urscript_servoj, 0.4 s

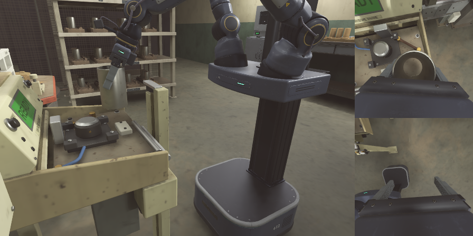R joints 13 5 2 83 -20 88 -11, 400 -385 1149, 0 0 -100, 0 -100 0, 110. L joints -17 61 2 65 -35 36 21, 680 -3 916, 44 -14 -89, -31 -95 0, 83. Torso joints 522. Camera 811 698 1074, -44 -81 -38, -88 47 1
servoj([0.2339, 0.0938, 0.0361, 1.4471, -0.3464, 1.5308, -0.1961]) # right
rq_move(0) # right
servoj([-0.3043, 1.0627, 0.0420, 1.1383, -0.6024, 0.6295, 0.3587]) # left
rq_move(64) # left
set_torso([0.522])

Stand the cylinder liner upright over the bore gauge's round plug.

servoj([0.2340, 0.0939, 0.0360, 1.4484, -0.3464, 1.5295, -0.1960]) # right
servoj([-0.2669, 1.0254, 0.0890, 1.0511, -0.5684, 0.7387, 0.2633]) # left
rq_move(87) # left
